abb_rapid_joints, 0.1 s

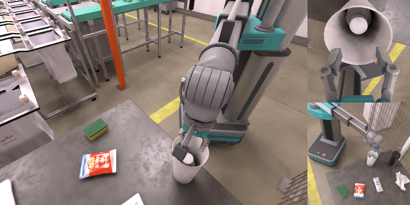R joints -69 180 185 0 -90 4, 354 788 222, 0 0 -100, 91 -42 0, 46. Torso joints 672. Camera 427 1008 593, 9 -70 -70, -100 -9 -3
MoveAbsJ [-68.9,179.8,184.5,0.1,-89.9,4.0], vmax, fine, tool0;
g_MoveTo 46.0;
Set_torso [671.9];

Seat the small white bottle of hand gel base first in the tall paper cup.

g_MoveTo 45.5;
Set_torso [699.8];
